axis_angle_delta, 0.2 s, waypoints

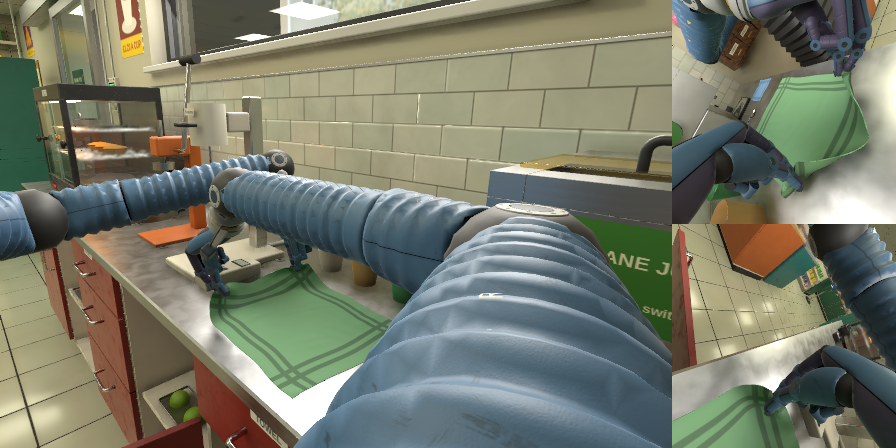R 564 503 959, 27 6 -96, -35 94 -4, 0, tips 16 33 144, 16 48 141, 6 39 73, -10 36 57. L 750 495 960, 15 -3 -99, 38 93 3, 0, tips 15 -33 144, 15 -49 141, 6 -37 73, -9 -36 57. Camera 224 -176 1301, 67 69 -27, 72 -70 1

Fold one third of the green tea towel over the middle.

right position: 0.1 -2.1 1.4; rotation: 0.01 0.07 -1.00 8.1; thumb: 0.1 1.9 -0.2; index: 0.2 -1.5 -0.7; middle: 0.0 0.0 -0.4; ring: 0.0 0.0 0.0
left position: -0.1 -2.2 1.4; rotation: -0.01 0.04 1.00 8.1; thumb: 0.1 -1.9 -0.2; index: 0.3 1.5 -0.7; middle: 0.0 0.0 -0.3; ring: 0.0 0.0 0.0
